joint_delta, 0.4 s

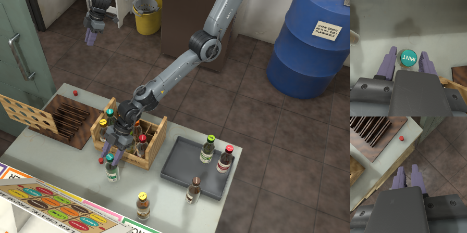R joints -11 27 -13 115 -36 -73 73, 407 -252 1125, 39 -8 -92, -21 -98 0, 15. L joints 28 5 -19 42 4 -36 25, 673 245 1022, 58 10 -81, 16 -99 0, 46. Torso joints 788. Base. Camera 968 822 2134, -45 -40 -80, -73 68 6

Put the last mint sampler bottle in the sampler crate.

L500500500500500500500472 B500500500
